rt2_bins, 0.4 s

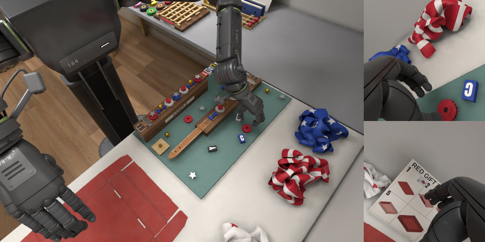R 572 -221 400, 0 0 -100, 100 0 0, 81, tips 13 -10 103, 18 89 104, 3 89 105, -11 90 102, -24 88 86. L 574 277 71, -1 0 -100, -96 -29 1, 30, tips 13 -18 104, 20 -61 105, 5 -61 105, -8 -34 55, -17 -33 50. Base. Camera 772 -135 723, -46 31 -83, 67 74 -9

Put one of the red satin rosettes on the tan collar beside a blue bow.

0 128 128 128 128 128 128 0 128 128 128 128 128 128 128 128 128 128 128 128 128 128 128 128 128 127 128 128 128 156 128 130 128 128 126 128 128 126 128 128 128 128 128 128 128 128 128 128
